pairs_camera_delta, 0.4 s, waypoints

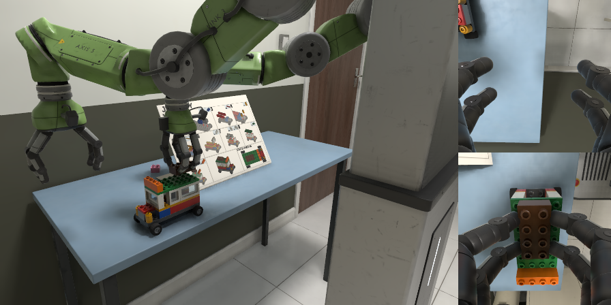R -126 32 777, 2 95 32, 71 22 -67, 25, tips 18 -20 146, 18 21 146, -18 21 146, -18 -20 146. L -346 34 632, 0 95 32, -73 22 -65, 85, tips 18 51 146, 18 -50 147, -18 -51 146, -18 50 146. Base. Camera 413, 0 -95 -31

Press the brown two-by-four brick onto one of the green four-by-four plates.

R: position x=-11 y=+9 z=-10 rotation rx=+0.0 ry=+0.0 rz=+0.2 grip=-15 thumb thumb_x=+0 thumb_y=+22 thumb_z=-9 index index_x=+0 index_y=-32 index_z=-15 middle middle_x=+0 middle_y=-31 middle_z=-14 ring ring_x=+0 ring_y=+31 ring_z=-14 | L: position x=-10 y=+1 z=-6 rotation rx=-0.1 ry=-0.1 rz=+0.2 grip=+5 thumb thumb_x=+0 thumb_y=+2 thumb_z=+0 index index_x=+0 index_y=-2 index_z=+0 middle middle_x=+0 middle_y=-3 middle_z=+0 ring ring_x=+0 ring_y=+3 ring_z=+0 | base forward=+0 left=+0 turn_left=+0.0
